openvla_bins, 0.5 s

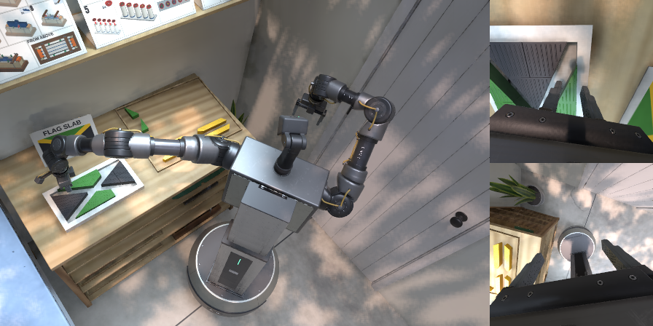R 284 -211 1741, -17 52 84, 92 39 -5, 110. L -757 95 1607, -18 52 84, -44 -80 40, 36. Base. Camera 1574, 17 -52 -84

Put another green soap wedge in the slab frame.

128 128 128 128 128 128 255 128 125 123 128 128 128 80 128 128 128
